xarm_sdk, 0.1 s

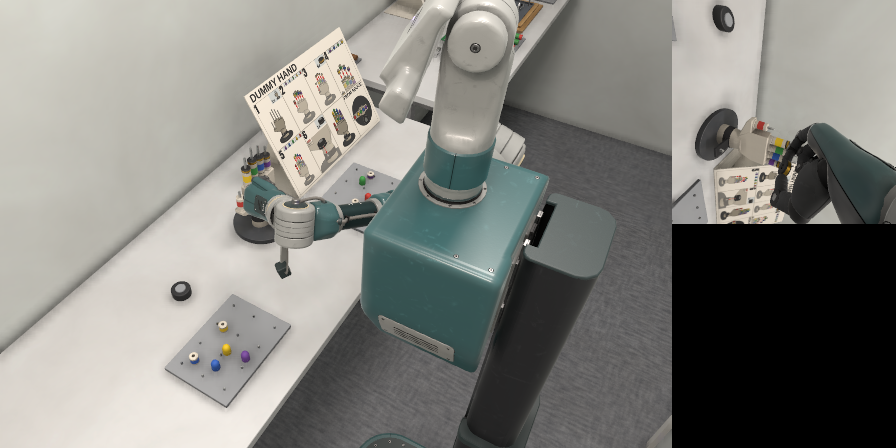R 473 -201 972, 21 -85 -49, 97 24 0, 7, tips 17 30 107, 18 61 108, 7 44 65, -10 42 58, -21 41 52. Base. Camera -84 516 1809, 35 -61 -71, -87 -50 0
arm.set_servo_cartesian([473.5, -200.6, 971.6, 179.6, 60.8, 103.5])
arm.set_gripper_position(63)
arm.move_thumb(17.4, 30.4, 107.0)
arm.move_index(18.3, 61.0, 107.7)
arm.move_middle(6.6, 44.0, 64.7)
arm.move_ring(-9.8, 41.9, 57.7)
arm.move_little(-21.3, 40.9, 52.3)
base.move(0.0, 0.0, 0.0)

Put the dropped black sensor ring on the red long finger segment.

arm.set_servo_cartesian([483.4, -200.6, 969.9, 179.9, 63.9, 103.1])
arm.set_gripper_position(0)
arm.move_thumb(17.1, 32.4, 105.9)
arm.move_index(19.0, 56.3, 105.8)
arm.move_middle(6.6, 44.0, 64.6)
arm.move_ring(-10.0, 41.4, 58.2)
arm.move_little(-20.9, 41.0, 52.3)
